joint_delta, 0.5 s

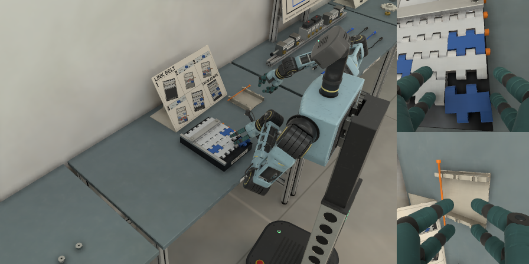R joints 45 94 -68 127 -136 49 64, 456 -391 124, 56 -10 -82, -81 15 -57, 20, tips 19 -18 131, 19 17 131, -19 18 131, -19 -18 131. L joints 20 8 -70 112 -18 -99 142, 398 -30 76, 66 3 -75, -17 -97 -19, 72, tips 19 44 131, 19 -44 131, -19 -44 131, -19 44 131. Torso joints 787. Base. Camera -188 1208 1327, 41 -62 -67, -83 -55 0

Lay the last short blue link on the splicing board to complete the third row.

R500500500500499500501501t500500500i500500500m500500500r500500500 L490500473517482477519501t500500500i500500500r500500500 B500500500
